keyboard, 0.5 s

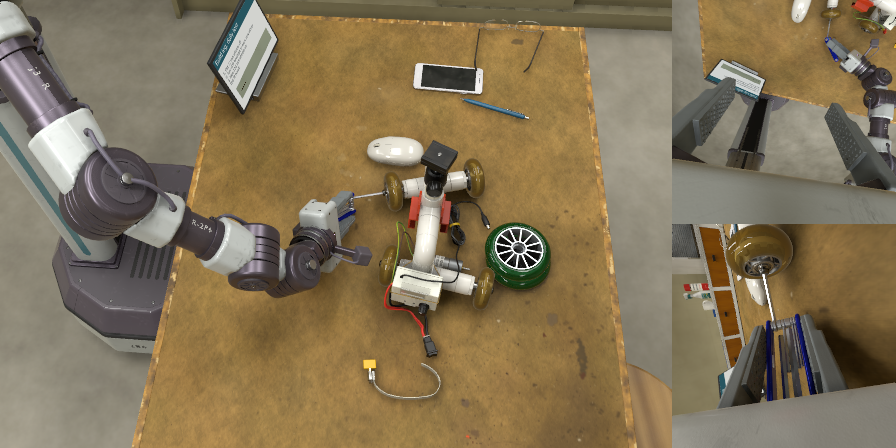R -4 1062 657, 39 46 80, 9 84 -53, 36. L -48 606 827, 0 100 0, -9 0 -100, 104. Camera 1896, -2 86 50, 100 2 0

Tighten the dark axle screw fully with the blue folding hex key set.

R> a9 r2 s1 k7 l1 x36
